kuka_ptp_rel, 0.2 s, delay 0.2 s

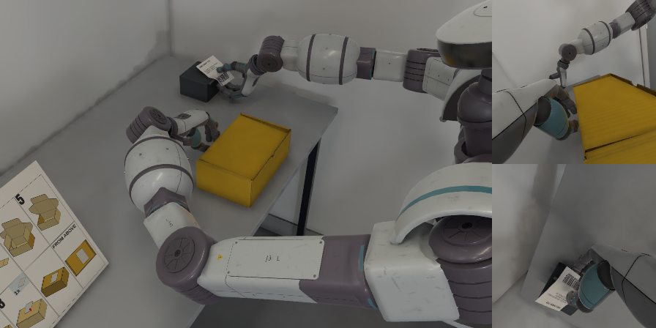R joints 66 59 -46 78 52 -47 -158, 887 -600 884, 97 -9 -21, -21 0 -98, 31, tips 21 35 153, 31 87 154, 6 85 153. L joints 83 7 -65 62 -76 59 131, 744 -254 880, -22 -34 -91, -9 94 -33, 15, tips 20 -54 150, 30 -89 155, 6 -90 155. Torso joints 471. Base. Camera 156 753 1810, 32 -69 -65, -89 -45 4

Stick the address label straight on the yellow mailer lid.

R: GRIP(31.5)
R: SET_index({index_x 0.4, index_y -1.5, index_z -0.3})
R: SET_middle({middle_x -0.6, middle_y -1.3, middle_z 0.6})
